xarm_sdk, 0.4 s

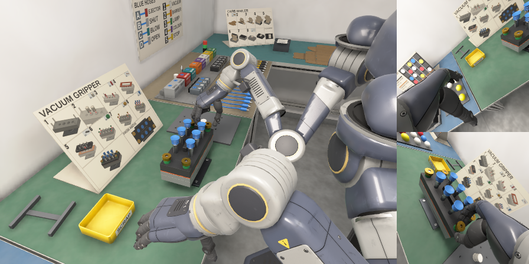R 466 -108 938, 0 0 -100, 83 56 0, 34, tips 16 22 124, 24 71 125, 5 70 125, -10 41 59, -22 41 53. L 335 357 999, 0 0 -100, -100 0 0, 96, tips 15 12 123, 21 -106 124, 4 -106 125, -13 -107 122, -28 -104 102. Base. Camera 210 572 1411, 32 -75 -57, -92 -40 0
right.set_servo_cartesian([465.8, -108.1, 938.3, 179.8, -0.1, 124.1])
right.set_gripper_position(298)
right.move_thumb(15.8, 21.9, 124.4)
right.move_index(24.1, 70.7, 125.4)
right.move_middle(5.5, 70.4, 125.4)
right.move_ring(-10.1, 40.5, 58.8)
right.move_little(-22.1, 40.6, 53.3)
left.set_servo_cartesian([335.2, 356.7, 999.3, 179.9, -0.2, -90.0])
left.set_gripper_position(850)
left.move_thumb(15.0, 12.0, 123.1)
left.move_index(21.1, -105.6, 124.2)
left.move_middle(4.0, -106.2, 125.3)
left.move_ring(-12.6, -106.9, 121.5)
left.move_little(-28.2, -104.4, 102.2)
base.move(0.0, 0.0, 0.0)

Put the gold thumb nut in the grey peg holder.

right.set_servo_cartesian([465.9, -107.5, 937.7, 179.9, -0.1, 113.1])
right.set_gripper_position(315)
right.move_thumb(15.4, 21.4, 124.4)
right.move_index(24.1, 71.7, 125.4)
right.move_middle(6.5, 72.0, 125.5)
right.move_ring(-10.1, 40.2, 63.6)
right.move_little(-21.9, 40.4, 57.4)
left.set_servo_cartesian([335.1, 356.7, 999.4, 179.8, -0.2, -90.0])
base.move(-0.2, -0.1, 0.0)
